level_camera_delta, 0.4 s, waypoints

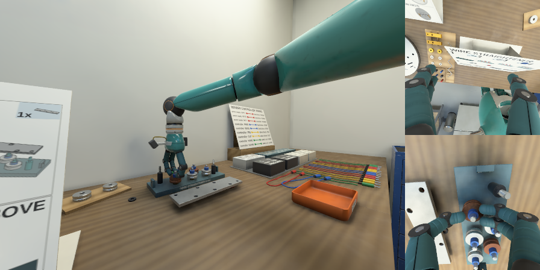R -93 159 457, 1 100 1, -60 0 80, 22, tips 0 -20 129, 12 19 131, -12 19 130. L -464 -176 8, 0 100 0, 75 0 66, 126, tips 0 75 145, 12 -74 147, -12 -74 147. Base. Head -41 2. Camera 201, 0 4 100, 100 0 0

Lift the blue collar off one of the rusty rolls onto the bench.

R500502500500500500492t500506500i500495500m500495500 L500499500500500500500 B500500500 E501500
